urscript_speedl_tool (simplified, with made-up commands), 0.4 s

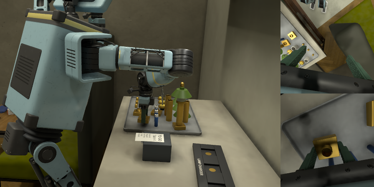R 41 522 1347, 0 100 0, 18 0 98, 56. L -246 169 1667, 0 100 0, -64 0 77, 110. Base. Camera 1382, 1 28 96, 100 -4 0

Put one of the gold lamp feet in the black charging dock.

right: speedl(in_tool([-0.012, -0.017, -0.184, 0.00, 0.00, 0.00]), a=5)
right: rq_move(149)
left: speedl(in_tool([0.000, 0.000, 0.000, 0.00, 0.00, 0.00]), a=5)
left: rq_move(0)
set_base([0.000, 0.000, 0.000])
